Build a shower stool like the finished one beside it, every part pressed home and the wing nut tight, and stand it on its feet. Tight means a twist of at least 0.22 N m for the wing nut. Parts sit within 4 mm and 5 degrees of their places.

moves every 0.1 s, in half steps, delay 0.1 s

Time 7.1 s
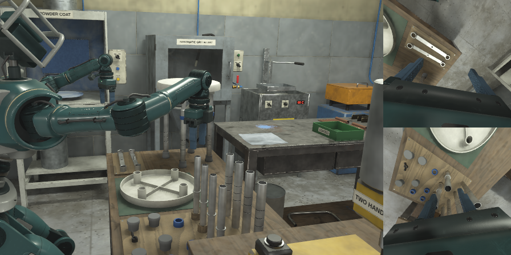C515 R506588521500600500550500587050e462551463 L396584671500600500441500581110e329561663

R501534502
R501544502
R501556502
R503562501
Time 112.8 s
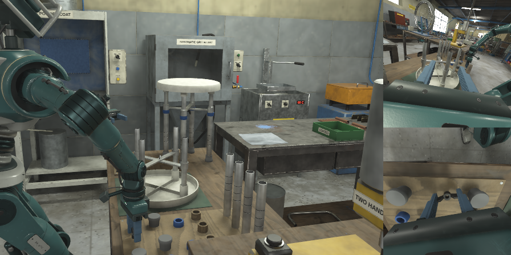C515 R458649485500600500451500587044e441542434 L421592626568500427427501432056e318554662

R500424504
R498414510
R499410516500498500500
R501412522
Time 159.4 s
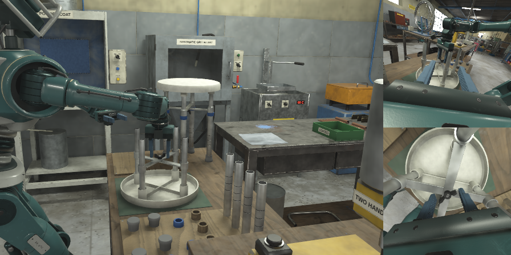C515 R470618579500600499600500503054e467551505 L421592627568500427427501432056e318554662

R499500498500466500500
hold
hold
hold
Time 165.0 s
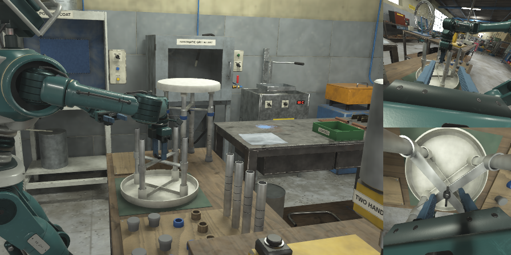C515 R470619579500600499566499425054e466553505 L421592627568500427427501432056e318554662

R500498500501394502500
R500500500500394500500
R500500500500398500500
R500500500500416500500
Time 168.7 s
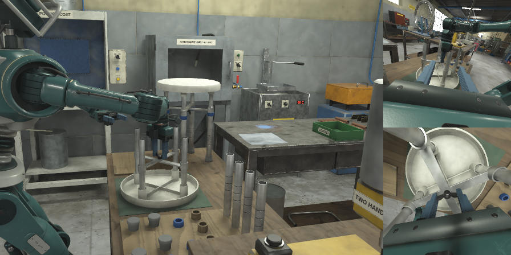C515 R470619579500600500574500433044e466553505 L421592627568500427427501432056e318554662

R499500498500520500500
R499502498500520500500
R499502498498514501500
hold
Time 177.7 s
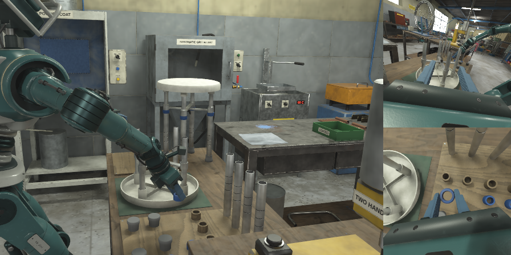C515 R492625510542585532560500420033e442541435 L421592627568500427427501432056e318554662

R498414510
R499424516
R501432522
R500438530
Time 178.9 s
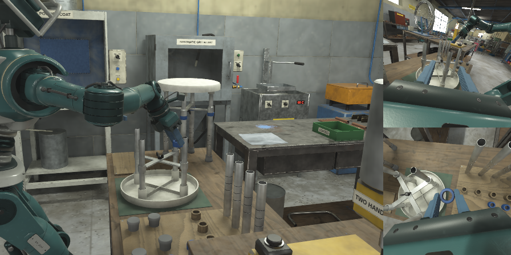C515 R490588536542585532560500420033e450540443 L421592626568500427427501432056e318554662

R494492591e554500585
R493492594
R492492595
R491494593
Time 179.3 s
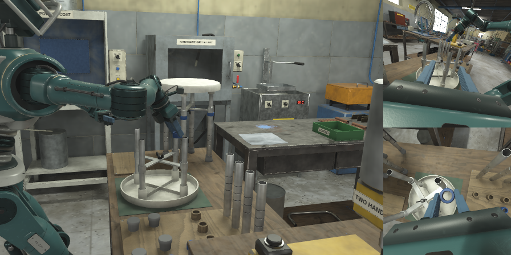C515 R489586555542585532560500420033e461540460 L421591627568500427427501432056e318554662

R492492592
R493492594e523496594
R495492593
R495492593
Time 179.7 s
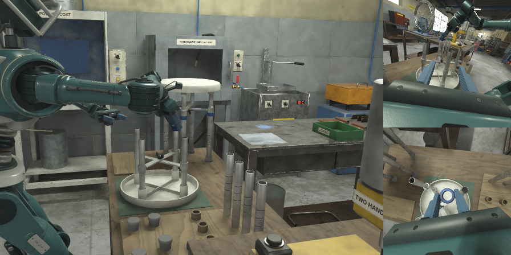C515 R487585575542585532560500420033e467540481 L421592626568500427427501432056e318554662

R493490594
R493492594
R494494591
R495504573
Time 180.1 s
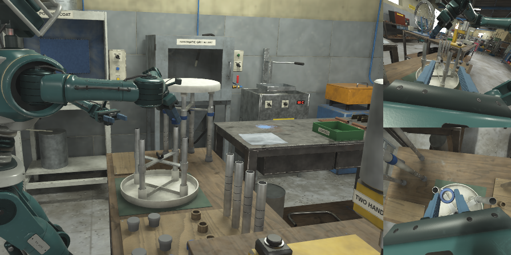C515 R485583595542585531560500420033e468540501 L421591627568500427427501432056e318554662

R498516547
R498526522
R498528505
R500518500
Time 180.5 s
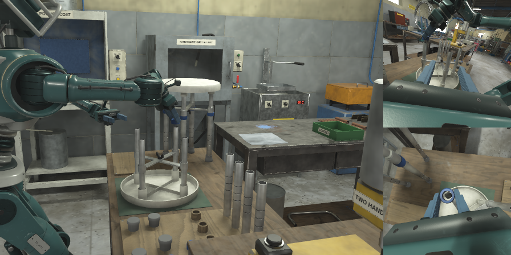C515 R485587604542585532560500420033e466542512 L421592627568500427427501432056e318554662

hold
R500500500
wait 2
R502500499
R504502500
R504502498
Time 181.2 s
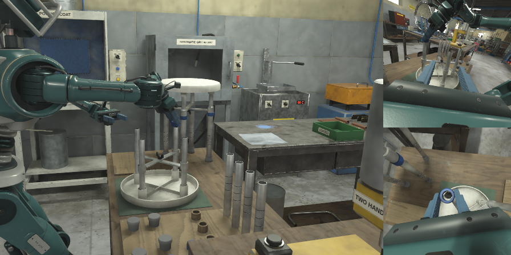C515 R485589604542585532560500420033e466543512 L421592627568500427427501432056e318554662

R501504497
R499506498
R500508500
R500508500
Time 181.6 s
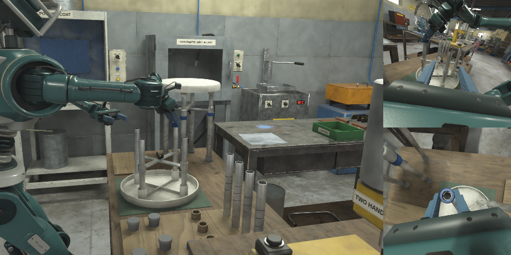C515 R485590604542585532560500420033e466543512 L421592627568500427427501432056e318554662

R500506500
R500506500
R500506500
R501506502
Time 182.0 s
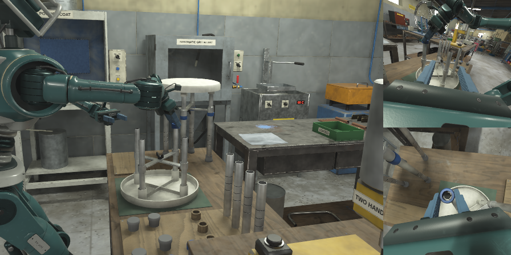C515 R485591604542585532560500420033e466544512 L421592627568500427427501432056e318554662

R501504502
R500504500
hold
hold
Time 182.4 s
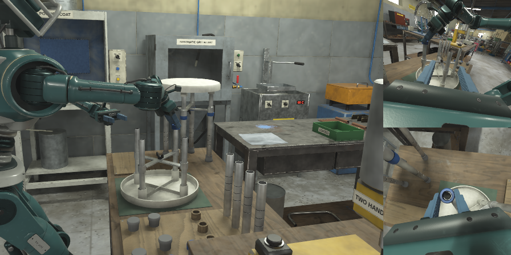C515 R485592604542585532560500420033e466544512 L421592627568500427427501432056e318554662

hold
R498506501e501492502
R498512501
R498514501
R500514500
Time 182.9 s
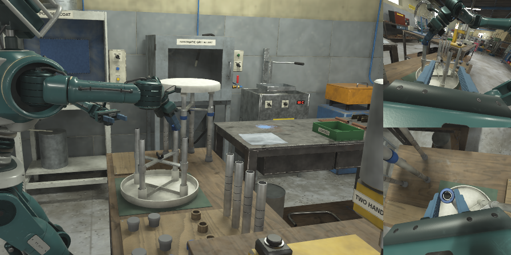C515 R485594604542585532560500420033e466544512 L420592626568500427427501432056e318555662

R500522500
R498530501
R498534501
R498532501
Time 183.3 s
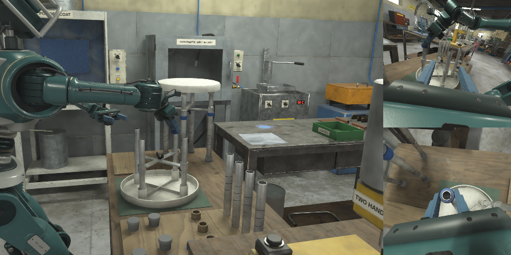C515 R485598604542585532560500420033e466546512 L421591627568500427427501432056e318554662

R499530503
R498532501
R500532500
R500532500
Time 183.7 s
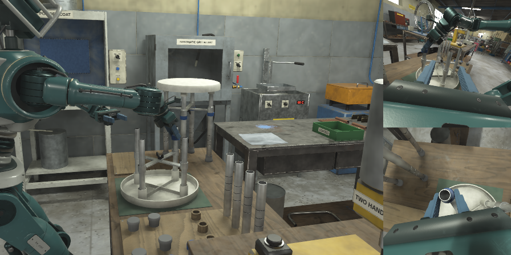C515 R485605604543585532560500420033e465549513 L421592626568500427427501432056e318554662

R500530500
R498528501
R498524501
R500518500
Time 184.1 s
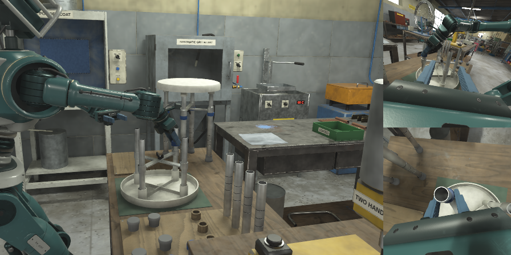C515 R485611604542585532560500420033e465553513 L421592626568500427427501432056e318554662

R500512500
R500510500
R500510500
R500510500
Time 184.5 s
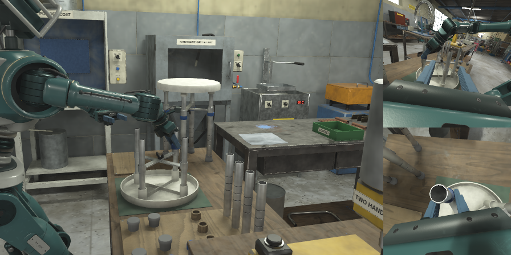C515 R485614604542585532560500420033e464554513 L421592627568500427427501432056e318554662

R500508500
R500510500
R500512500
R500514500
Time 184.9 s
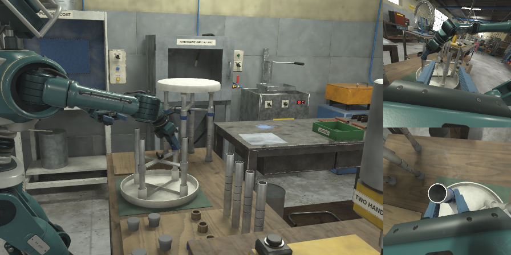C515 R485615604543584532560499420033e464555513 L420591626568500427427501432056e318554662

hold
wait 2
R500508500e496494502 Le504492500
R500502500
R498498501
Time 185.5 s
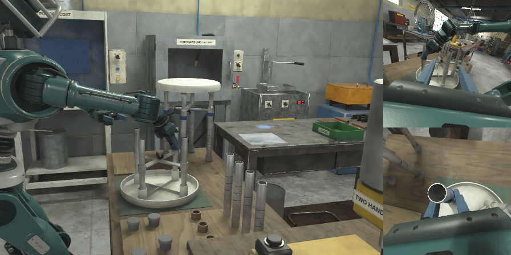C515 R485615604543584532561499420033e464554513 L420591626568500427427501432056e318554662

R500494500
R500490500
R499488498
hold
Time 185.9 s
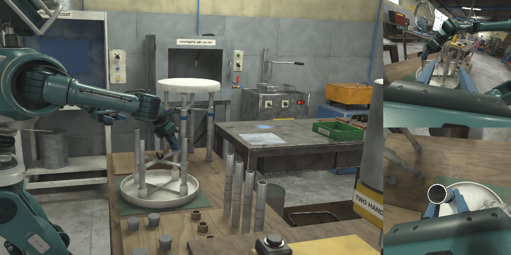C515 R485615604542585532561500421033e464554513 L421592627568500427427501432056e318554662

hold
R501492502500502500500
hold
hold
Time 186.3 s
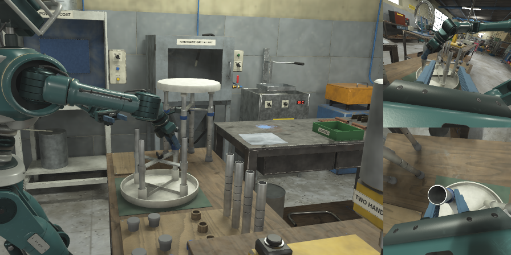C515 R485615604542585532561500420033e464553513 L421592627568500427427501432056e318553662

R498490501
hold
hold
R501496502
R501498502
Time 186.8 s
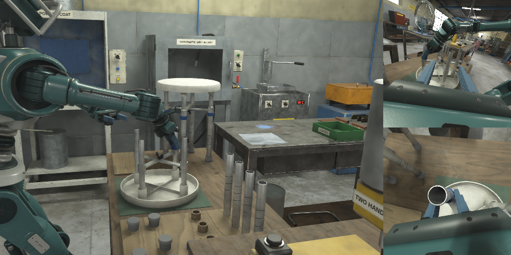C515 R485614604542585532561500421033e464553513 L421592627568500427427501432056e318553662

R501500502
hold
R500498500
hold
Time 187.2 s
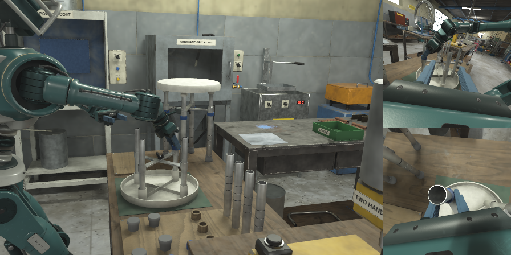C515 R485615604542585532561500421033e464554513 L421592627568500427427501432056e318553662

hold
R498498501502502499518
hold
hold
hold
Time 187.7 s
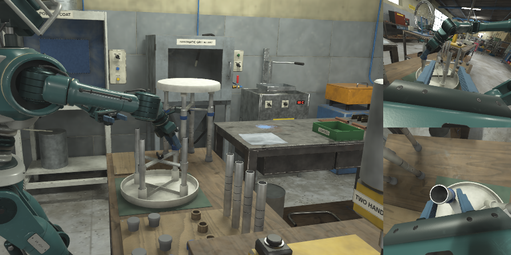C515 R485614605542585532560500420049e464553513 L420591627568500427427501432056e318553662

hold
R501502497
hold
hold
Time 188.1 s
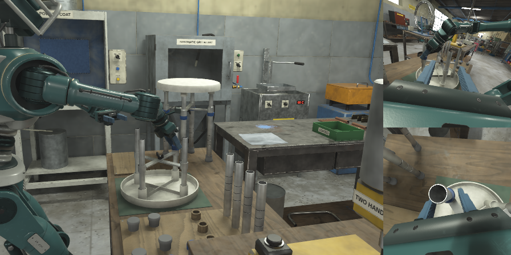C515 R485615604542585532560500420051e464554513 L421592627568500427427501432056e318553662

R500492500
R500480500
R500462500
R500448500
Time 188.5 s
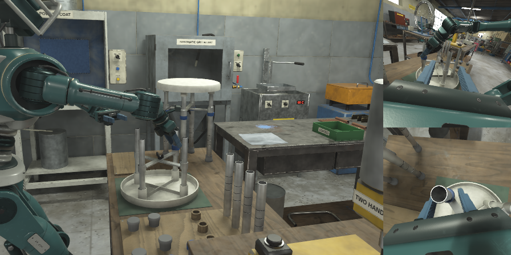C515 R485612604542585532560500420051e464553513 L421592627568500427427501432056e318553662

R498432501
R497416504
R497408499
R501410493
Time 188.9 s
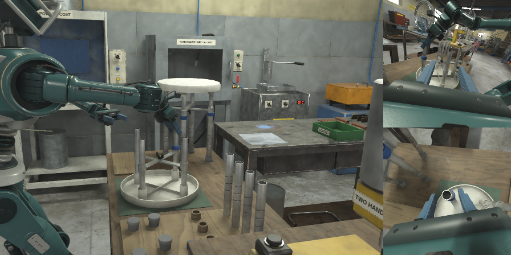C515 R485596604542585532560500420051e466546512 L421592627568500427427501432056e318553662

R506428472500502500500
R509456445500508500500
R512482424500514500500e510484438
R513498409498516501500
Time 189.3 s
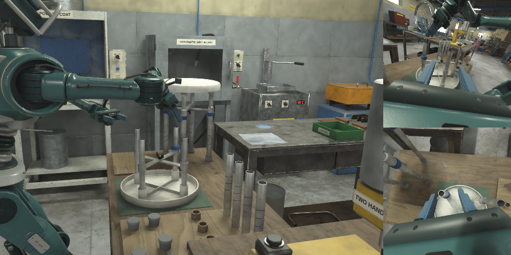C515 R486583596544585530557500418051e467540506 L421592627568500427427501432056e318553662

R514502402498516501500
R513502400500516500500
R514500402500516500500
R514500402498516501500
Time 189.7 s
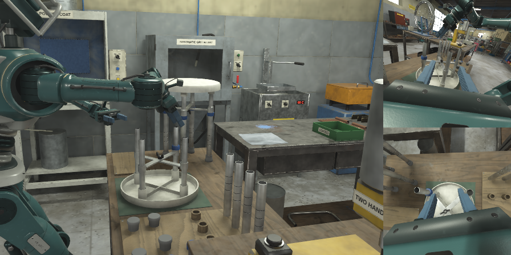C515 R489583575547585525547500412051e468539489 L421591627568500427427501432056e318554662

R513502405498516501500
R512502403500516500500
R513500400500514500500e473492415
R515502399500514500500
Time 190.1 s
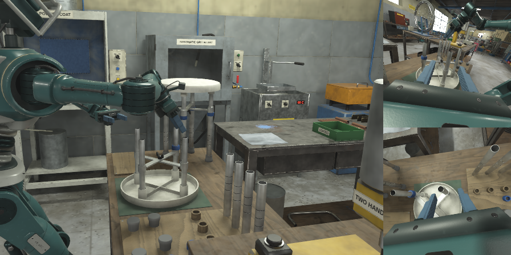C515 R492583554550585519536500407051e465539471 L421592627568500427427501432056e318554662

R514502402500516500500
R514504402498516501500
R515502404498516501500
R514500402498516501500
